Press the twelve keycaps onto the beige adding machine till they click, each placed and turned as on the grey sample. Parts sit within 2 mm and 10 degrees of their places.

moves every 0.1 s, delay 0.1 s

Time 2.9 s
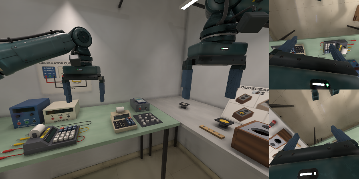C511 R549515311502600498400501494110e601497271 L454528337499600500400499494110e413507285

hold
R500498500 L500498500
R500493500e500493500 L500493500e500493500
R500485500e500484500 L500485500e500485500
R500478500e500479500 L500478500e500479500
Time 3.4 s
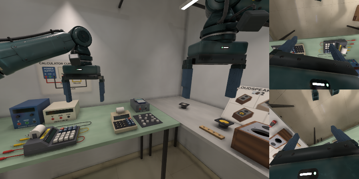C511 R549515311502600497400501494110e601498271 L454528337499600500400499494110e413508285

R500474500e498477500 L500474500e502477500
R500475500e498477500 L500474500e503477500
R500478500e499479500 L500477500e501478500
R500480500e500480501 L500480500e500479500
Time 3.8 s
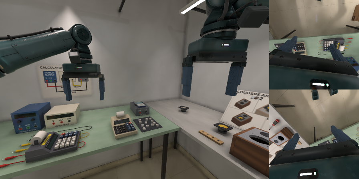C511 R549513311502600497400501494110e600497271 L454526337499600500400499494110e414507285

R500480500e500480500 L500481500e499479500
R500480500e501480500 L500481500e499480500
R500480500e500479500 L500479500e500480500
R500480500e500479500 L500479500e500480500
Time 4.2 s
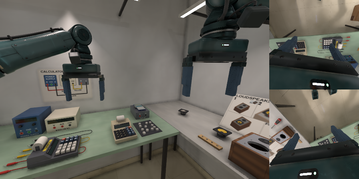C511 R549513311502600498400501494110e600497271 L454526337499600500400499494110e414507285

R500479500e500479500 L500479500e500479500
R500480500e501479500 L500481500e499479500
R500485500e503481500 L500485500e497481500
R500492500e503488500 L500492500e497488500
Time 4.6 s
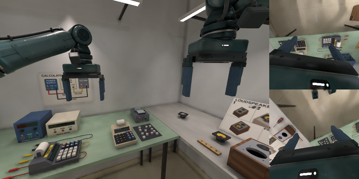C511 R549514311502600498400501494110e600497271 L454527337499600500400499494110e414507285

hold
hold
hold
hold
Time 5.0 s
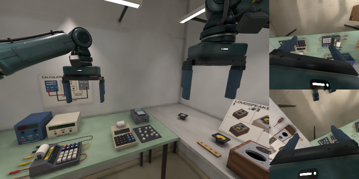C511 R549515311502600497400501494110e601497271 L454528337499600500400499494110e413507285

B501500501
B507497507
B519493519
B533490532
B544487542
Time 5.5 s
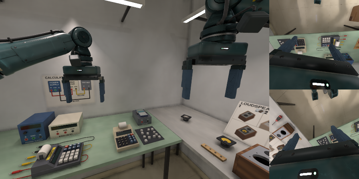C510 R549515311502600498400501494110e601497269 L454528337499600501400499494110e413507285

B552484551
B558482557
B562482560
B562482559
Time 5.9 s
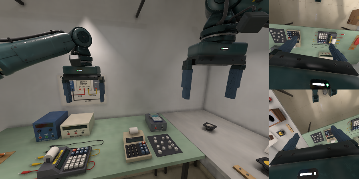C511 R549515311502600498400501494110e601497266 L454528337499600500400499494110e413507284

B557483556
B551485551
B542488542
B531490531
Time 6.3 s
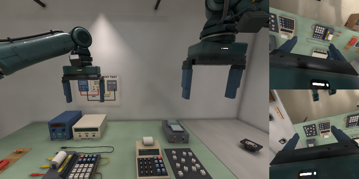C511 R549515311502600497400501494110e601497267 L454528337499600500400499494110e413507284

B519494519
hold
hold
hold
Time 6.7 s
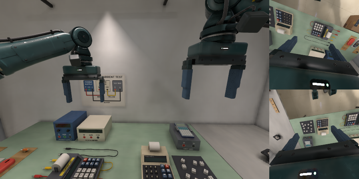C511 R549515311502600497400501494110e601497271 L454528337499600500400499494110e413507285

hold
hold
hold
hold
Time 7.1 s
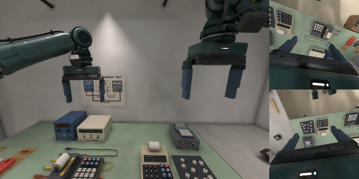C511 R549515311502600497400501494110e601497271 L454528337499600500400499494110e413507285

R499511506500500500460
R499524514500500500460
R499537522500500500460
R498545526500500500460e504514513
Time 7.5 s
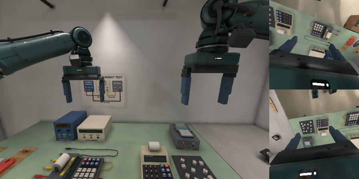C511 R548522314502600498400502494093e602499273 L454528337499600500400499494110e413507285

R498550528500500500460e503515514
R498550529500500500460e502516516
R498551529500500500460e500517518
R498551529501500500462e498517518
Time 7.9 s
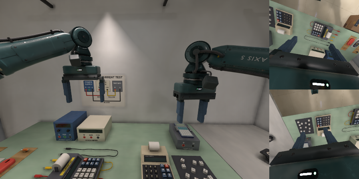C511 R547543326502600497400502494057e603505279 L454528337499600500400499494110e413507285

R498552528e497519518
R499552528e496519519
R499553529e493520520
R499554529e491521520
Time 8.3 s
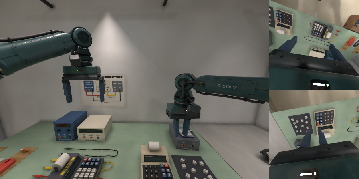C511 R547565338502600497400502494024e601513287 L454528337499600500400499494110e413507285

R499554529e489522520
R499552528e487523520
R498549527e486523520
R498545525e486523518
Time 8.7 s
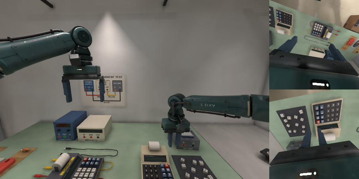C511 R546588350502600497400502494024e596522296 L454528337499600500400499494110e413507285

R499536520e488518514
R500526514
R500512507
R499504502500500500500
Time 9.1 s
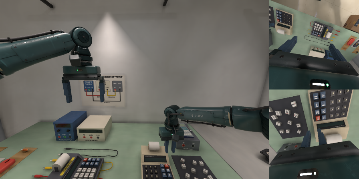C511 R546602358502600497400502494024e591530302 L454528337499600500400499494110e413507285

hold
hold
R511503498500506500500
R524507495500513500500
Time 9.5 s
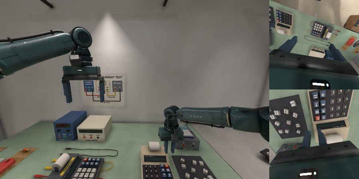C511 R546603358502600497400502495024e591531302 L454528337499600500400499494110e413507285

R536514492500519500500
R544519490500523500500
R548524488500525500500
R546526488500525500500
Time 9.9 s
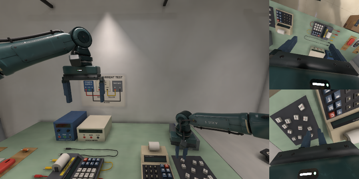C511 R561609355501600497403502524024e600533297 L454528337499600500400499494110e413507285

R535522491500520500500e522515485
R523516494500513500500e514512490
R511513497500506500500
R504512499
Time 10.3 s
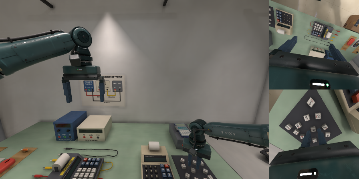C511 R574617351500600497412501548024e610538291 L454528337499600500400499494110e413507285

R500507500
hold
hold
R499506500
R499511500
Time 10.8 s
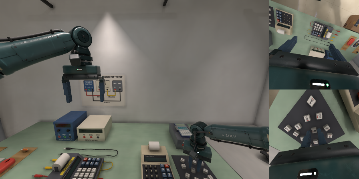C511 R575620351500600497413501549024e610540291 L454528337499600500400499494110e413507285

R500510500
R500504501500501500485
R500501500
hold
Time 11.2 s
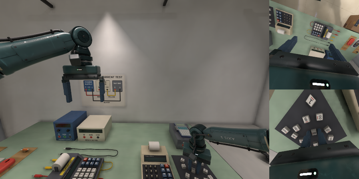C511 R575623351500600497413502549022e609541292 L454528337499600500400499494110e413507285

hold
R500498500
R500489500
R497479499500501500500
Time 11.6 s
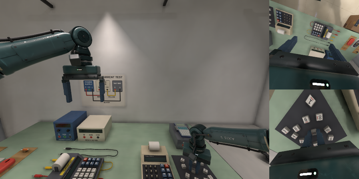C511 R575623351500600497413502549017e609541292 L454528337499600500400499494110e413507285

R486479496500507500500
R472484492500514500500
R457486488500521500500e487486509
R446486484500527500500e480483513
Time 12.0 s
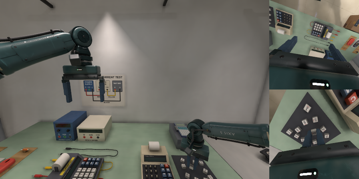C511 R569615349500600497418501558017e609537292 L454528337499600500400499494110e413507285

R440488483500530500500e474484516
R440492484500531500500e470488517
R439495484500531501500e466489518
R440498483500531501500
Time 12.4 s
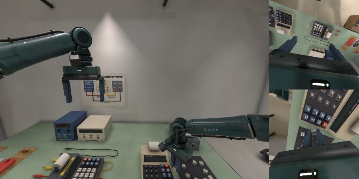C511 R544610343499600498449502586017e599531298 L454528337499600500400499494110e413507285

R444500484500529500500
R449503486500526500500
R460505489500521501500
R473505492500515501500
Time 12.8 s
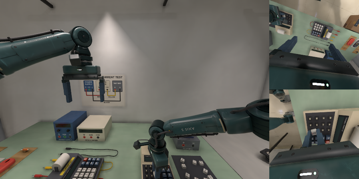C511 R520611337498600498489502599017e582528305 L454528337499600500400499494110e413507285

R487507496
R496509499500502500500
R501507500
hold
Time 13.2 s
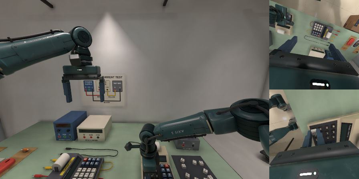C511 R513614335498600498502502600017e577529307 L454528337499600500400499494110e413507285

R500500500
hold
hold
R501501500
R501502500
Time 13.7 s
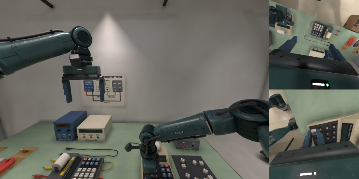C511 R513614335498600498502502600017e576529307 L454528337499600500400499494110e413507285

R501504500
R500506500
R500507500
R500507500e497500501
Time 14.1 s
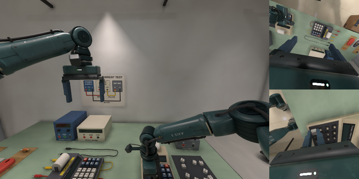C511 R513616335498600498502502600017e576530307 L454528337499600500400499494110e413507285

hold
hold
hold
R500505500
R500505500500500500515
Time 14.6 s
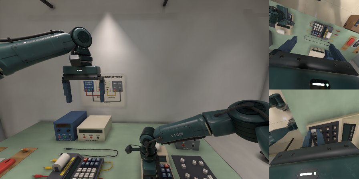C511 R513617335498600499502501600017e576530308 L454528337499600500400499494110e413507285

R500504500500500500504
R500502500
hold
R499496501
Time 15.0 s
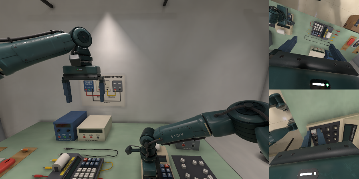C511 R513617335498600498502502600021e576530308 L454528337499600500400499494110e413507285

R499487501
R502478500500500500503
R513480500
R527487500500498500500
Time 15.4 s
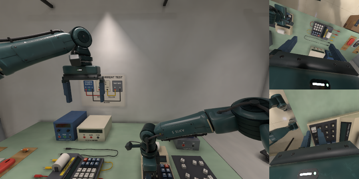C511 R514611335498600499502501600024e577528307 L454528337499600500400499494110e413507285

R542493500500497500500
R552496500500496500500
R557502500500496500500e543502478
R557508501500496500500e543511477
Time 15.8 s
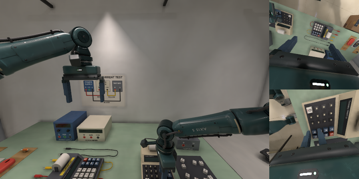C511 R532609335497600499497501600024e591526301 L454528337499600500400499494110e413507285

R557515501500495500500e542520477
R554519500499495500500e538525477
R542518500500497499500e528523481
R529515501500498499500
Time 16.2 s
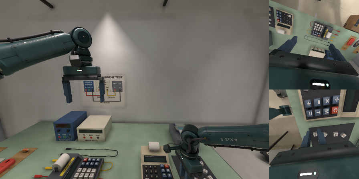C511 R556615335497600498491502600024e609534291 L454528337499600500400499494110e413507285

R514512501
R504511500
R500507500
hold
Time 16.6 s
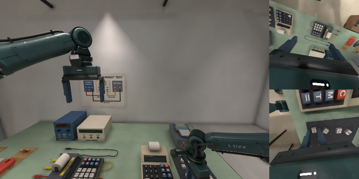C511 R561620335497600498489502599024e613538288 L454528337499600500400499494110e413507285

hold
hold
R500506500
R500511500
R500510500
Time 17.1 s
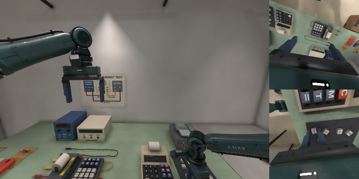C511 R561622335498600498490502599024e613539288 L454528337499600500400499494110e413507285

R500505500500500500485
hold
hold
hold
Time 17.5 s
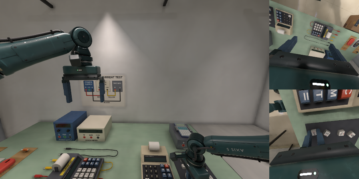C511 R561624335498600498490502599017e613540289 L454528337499600500400499494110e413507285

R500498500
R500489500
R499479500500498500500
R489475501500490500500
R478478503500481500500
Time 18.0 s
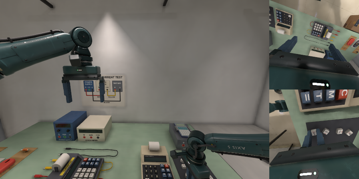C511 R561619335498600498489502599017e613539288 L454528337499600500400499494110e413507285

R466482505500471500500
R457485506500464500500e473491522
R453490506500461500500e468492524
R452495506500460500500
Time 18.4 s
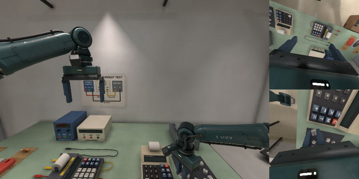C511 R548611336499600497451502587017e606535294 L454528337499600500400499494110e413507285

R453499505500459500500
R455500505500460501500
R457502505500462501500
R460504504501466500500
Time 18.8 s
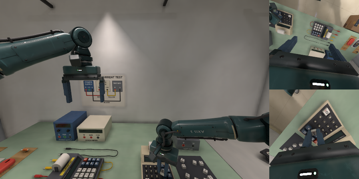C511 R528610338500600497411502545017e591535303 L454528337499600500400499494110e413507285

R469505503501473500500
R478505502500481500500e481502507
R489507502500490501500
R496509500
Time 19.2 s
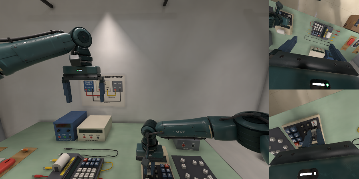C511 R515612339502600497400502506017e580538308 L454528337499600500400499494110e413507285

R500507499
hold
hold
R501502500
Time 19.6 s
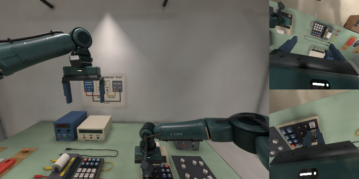C511 R514615339501600498400501503017e579539309 L454528337499600500400499494110e413507285

R501503500
R501504500
R501505500
R500507500
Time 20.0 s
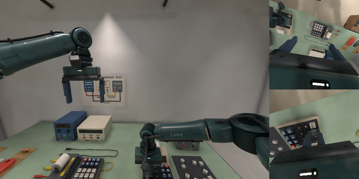C511 R515616339501600498400501503017e579540309 L454528337499600500400499494110e413507285

R500508500500500499500
hold
hold
hold
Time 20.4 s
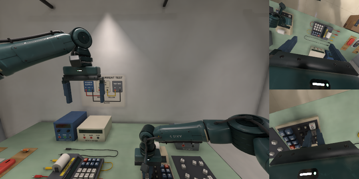C511 R514617339502600498400502503017e578541309 L454528337499600500400499494110e413507285

R501504500500500500515
R501503500500500500504
R501501500
R502498500
